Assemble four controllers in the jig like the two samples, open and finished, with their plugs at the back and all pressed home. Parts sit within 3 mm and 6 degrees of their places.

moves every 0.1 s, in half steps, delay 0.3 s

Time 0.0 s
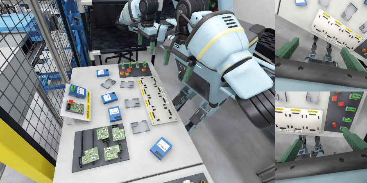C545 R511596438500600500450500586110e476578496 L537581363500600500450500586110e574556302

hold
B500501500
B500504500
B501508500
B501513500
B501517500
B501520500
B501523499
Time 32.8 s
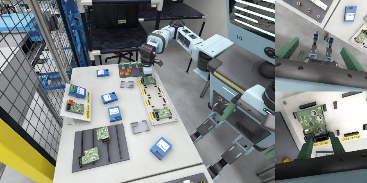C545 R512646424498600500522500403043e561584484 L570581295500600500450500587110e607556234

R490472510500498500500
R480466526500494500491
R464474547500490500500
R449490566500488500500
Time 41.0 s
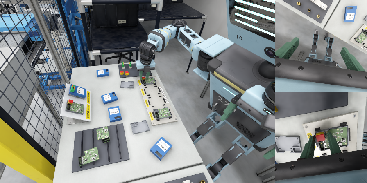C545 R512645430498600503597501522033e565583485 L570581295500600500451500587110e607556234

R479464506500512500500
R452476513500530498500
R422492520500548498540
R397502525498564500500
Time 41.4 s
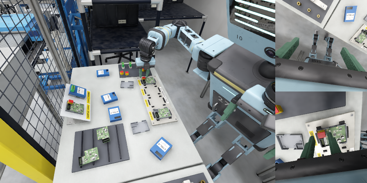C545 R510639431498600503598501518033e564583485 L570581295500600500451500587110e607556234

R381502528498574500500
R378504531500578500500
R378508533500578502500
R376512533500578502500
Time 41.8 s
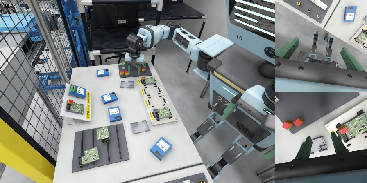C545 R489638435501600502596500474064e551586480 L570581295500600500451500587110e607556234

R380516532500576502500
R391518528501568504500e428516438
R405518526501558504500
R415516524501552504500
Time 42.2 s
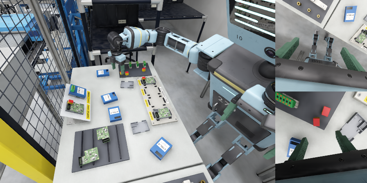C545 R463640442502600500566499425073e534592468 L570581296500600500451500587110e607556234

R428516519501544504500
R447512512503532504500
R473508507502516502500
R491504504
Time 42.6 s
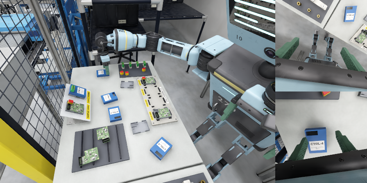C545 R444644446501600499532499405073e520594453 L570581295500600500451500587110e607556234

hold
hold
hold
R498510502500502502500
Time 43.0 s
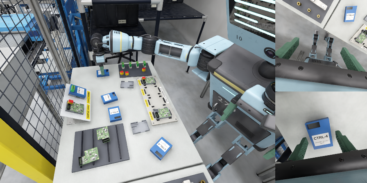C545 R441645447500600500525500403073e517594448 L570581296500600500451500587110e607556234

R499518504
R500524502
R500524500
R500520500
R500512500500500500476
